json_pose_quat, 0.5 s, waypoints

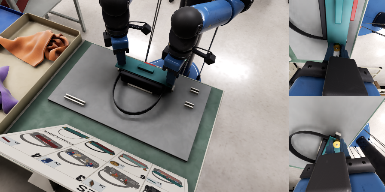R 466 -35 84, 0 0 -100, -69 -72 0, 22. L 431 159 84, 1 0 -100, -100 -4 -1, 22. Base. Camera 825 291 632, -44 -27 -86, -56 83 3
{"right": {"position": [0.466, -0.035, 0.084], "rotation": [0.000, -0.929, 0.371, 0.001], "gripper": 0.022}, "left": {"position": [0.431, 0.159, 0.084], "rotation": [0.003, -0.722, 0.692, -0.001], "gripper": 0.022}, "base": [0.000, 0.000, 0.000]}

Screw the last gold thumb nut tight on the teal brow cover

{"right": {"position": [0.466, -0.035, 0.083], "rotation": [0.000, -0.742, 0.671, 0.001], "gripper": 0.012}, "left": {"position": [0.431, 0.156, 0.083], "rotation": [0.004, -0.424, 0.906, 0.000], "gripper": 0.012}}
